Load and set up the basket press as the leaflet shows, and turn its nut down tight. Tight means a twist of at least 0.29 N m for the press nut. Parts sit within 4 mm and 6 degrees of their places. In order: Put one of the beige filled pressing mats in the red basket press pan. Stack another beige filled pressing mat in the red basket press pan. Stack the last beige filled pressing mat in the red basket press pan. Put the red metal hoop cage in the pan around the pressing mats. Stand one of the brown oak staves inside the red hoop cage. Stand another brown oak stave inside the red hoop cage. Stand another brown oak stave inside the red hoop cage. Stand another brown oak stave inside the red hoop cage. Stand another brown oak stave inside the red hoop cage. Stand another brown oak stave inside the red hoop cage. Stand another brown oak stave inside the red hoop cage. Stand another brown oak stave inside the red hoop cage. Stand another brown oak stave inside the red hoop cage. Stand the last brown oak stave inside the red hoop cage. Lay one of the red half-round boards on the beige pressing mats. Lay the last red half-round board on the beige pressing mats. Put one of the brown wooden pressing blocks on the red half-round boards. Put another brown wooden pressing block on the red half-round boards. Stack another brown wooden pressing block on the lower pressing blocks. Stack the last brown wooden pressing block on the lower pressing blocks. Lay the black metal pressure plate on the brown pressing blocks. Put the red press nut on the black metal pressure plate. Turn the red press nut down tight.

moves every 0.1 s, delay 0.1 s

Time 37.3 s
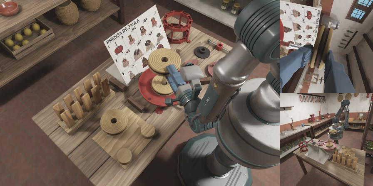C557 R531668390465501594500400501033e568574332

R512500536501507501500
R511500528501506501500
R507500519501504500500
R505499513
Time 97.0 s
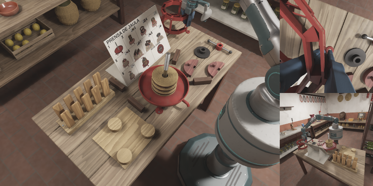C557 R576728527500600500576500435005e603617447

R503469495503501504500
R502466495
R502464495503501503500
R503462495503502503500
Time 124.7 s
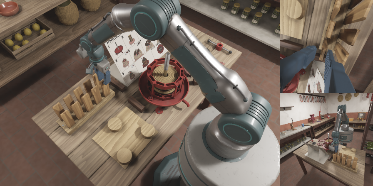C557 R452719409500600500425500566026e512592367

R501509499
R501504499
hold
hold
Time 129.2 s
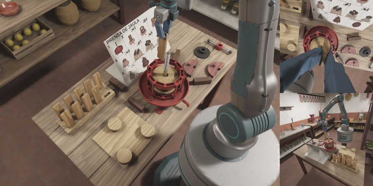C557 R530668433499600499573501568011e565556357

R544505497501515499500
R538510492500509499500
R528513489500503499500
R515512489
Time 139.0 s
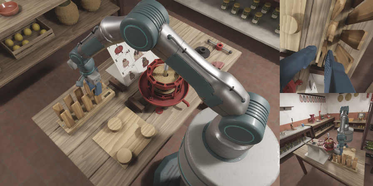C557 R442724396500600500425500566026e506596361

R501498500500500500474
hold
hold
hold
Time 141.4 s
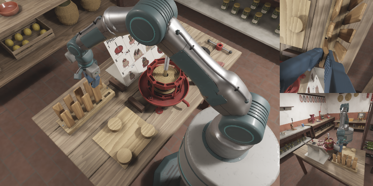C557 R443710397500600500425499566010e510589359

R524455511500506500500
R531459515499511499500
R536464518499514499500
R539468518500516499500
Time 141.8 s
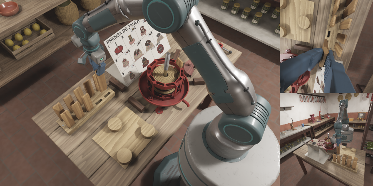C557 R454692402500600500433500574010e520578358

R541473518500517500500
R541476518500518500500
R540479519500519499500
R539480518500519499500
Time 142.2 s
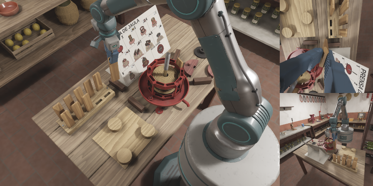C557 R471681410499600500454500589010e533569358

R539482518500518499500
R540483518500518499500
R540485517500518499500
R540487517501518499500
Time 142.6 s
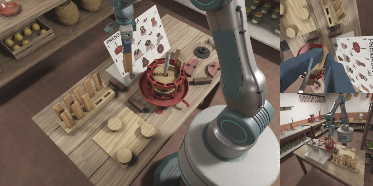C557 R487674419499600499480500598010e543563358

R541487517501518499500
R542487517500519500500
R544488517500519500500
R546489518500518499500
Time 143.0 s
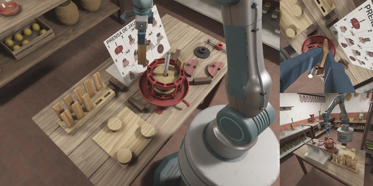C557 R505669426499600500508500600010e553560358

R547492518500517499500
R548496517500515499500
R550500515501513499500
R549504514501511499500
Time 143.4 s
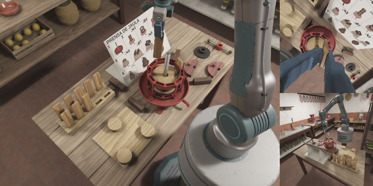C557 R525667435499600500532501595010e561558359

R541509510
R531513505500502499500
R518513501
R508511498
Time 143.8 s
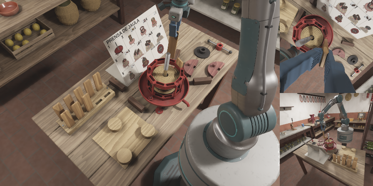C557 R541672439500600500539500592010e567558361

R502506497
hold
hold
hold
hold
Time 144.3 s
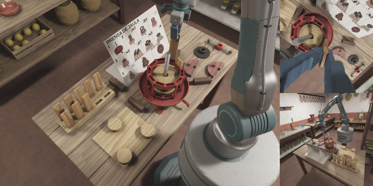C557 R542674439500600500539500592010e567558363

hold
hold
R500499497
hold
R499498498
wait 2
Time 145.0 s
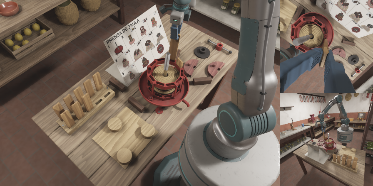C557 R542674438500600500539500592010e567558362

R500501499
R499504499
R499506499
R499507498
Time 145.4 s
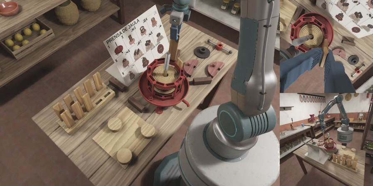C557 R541675438500600500539500592010e567559363

R500509498
R501511498
R501516498
R500520497
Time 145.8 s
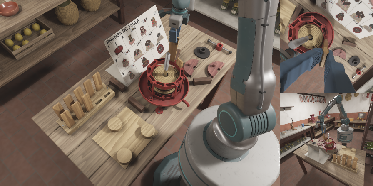C557 R541680438500600500539500592010e566560365

R500523498
R500525499
R500526499
R500524498
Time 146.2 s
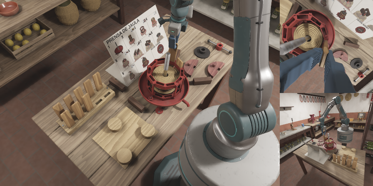C557 R541690438500600500539500592010e564563370

R500520498
R500516498
R501512498
R501509498
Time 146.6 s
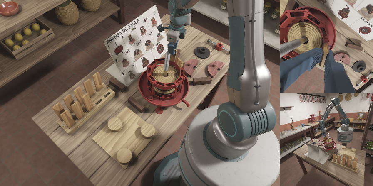C557 R541700438500600500539500592010e562567376

R500507498
R500508498
R500509498
R500509498
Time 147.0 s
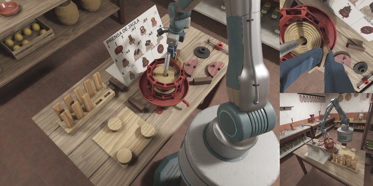C557 R541704438500600500539500592011e562568378

R500507499
R500505499
R500503499
R500502499
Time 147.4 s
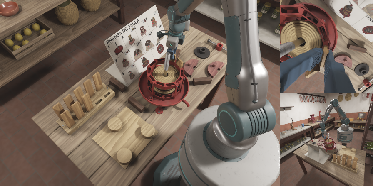C557 R541708438500600500539500592011e561570380

hold
hold
hold
R501498498500500500515
hold
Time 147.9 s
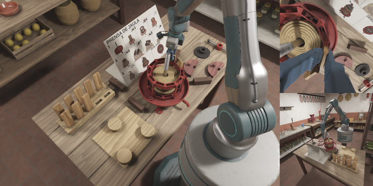C557 R541709438500600500539500592010e561571381

hold
R500499499
hold
hold
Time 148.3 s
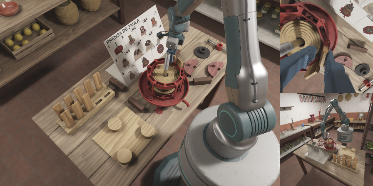C557 R541709438500600500539500592026e561571381

hold
R500493499
R501487500
R501479501
R497474502
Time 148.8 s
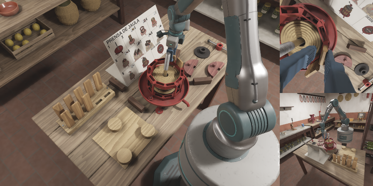C557 R541706439500600500539500592026e561570379

R483474506500499500500
R467479508500496500500
R456485501500492500500
R452489491500489500500
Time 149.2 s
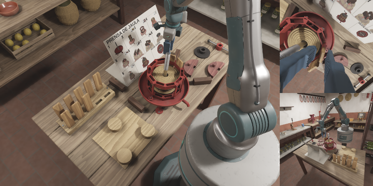C557 R534697441500600500537500593026e560567376

R452492483500487501500
R452495479500485501500
R454497477500483501500
R455498476500482500500
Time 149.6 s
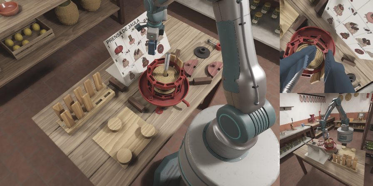C557 R514693436500600500519500598026e551568372

R457501477500482501500
R459503477500482501500
R461504476500483501500
R461504475500483501500
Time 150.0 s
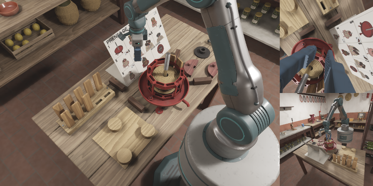C557 R495694426500600500492500600026e542569368

R461504475500482501500
R461504476500482500500
R461506475500482500500
R461508474499482501500
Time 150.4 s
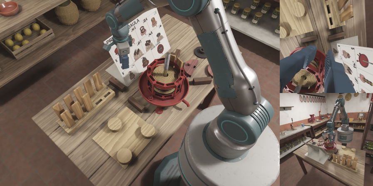C557 R478696416500600501466500594026e533572365

R460509473499482501500
R461509472500483501500
R460510472500484501500
R460510473500485501500
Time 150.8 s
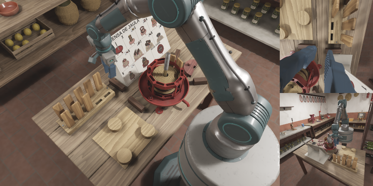C557 R461701405501600500443500582026e523577361

R460512474500486501500
R461514474500488501500
R462517475500492501500
R464520476
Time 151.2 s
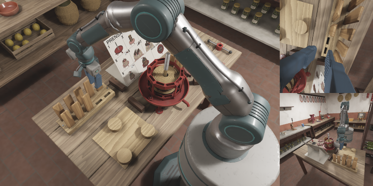C557 R444706393501600500427500568026e512585356

R474525483499499501500
R486527490
R496524496
R500518498
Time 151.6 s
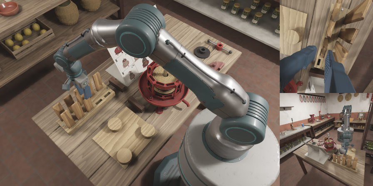C557 R432717386501600500424501566026e502596354

R502513499
R502508500
R502504500
hold
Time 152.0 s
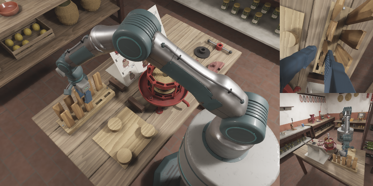C557 R432724385500600500425500566026e500599355

hold
R502498500500500500474
hold
hold
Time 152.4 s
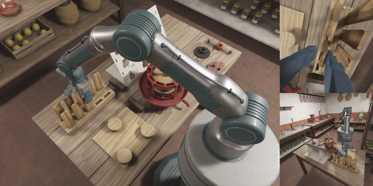C557 R432724385500600500425500566021e500599355

R501499500
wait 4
R502499501
hold
hold
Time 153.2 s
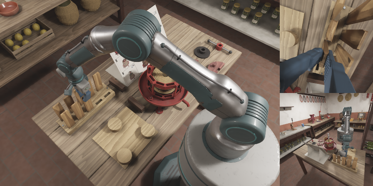C557 R432724385500600500425500566011e500599355

hold
R502494500
R503488500
R502483500
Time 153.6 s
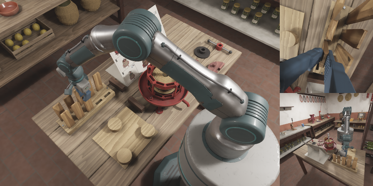C557 R432723385500600500425500566011e501599355

R501480501
R501475501
R502471502
R507464504
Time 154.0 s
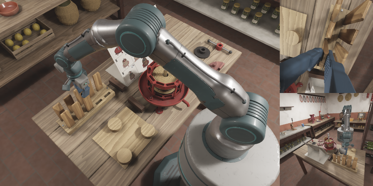C557 R432714385500600500425500566011e503595354

R513459506500501500500
R521457511500503500500
R528459516500505499500
R533464519500506499500
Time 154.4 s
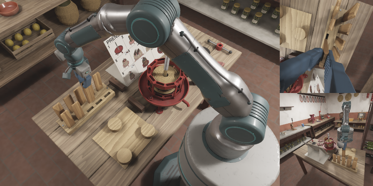C557 R438698389499600500427500568011e511584353

R537468521500507500500
R539472521500508500500
R540473521500509499500
R541476521500510499500
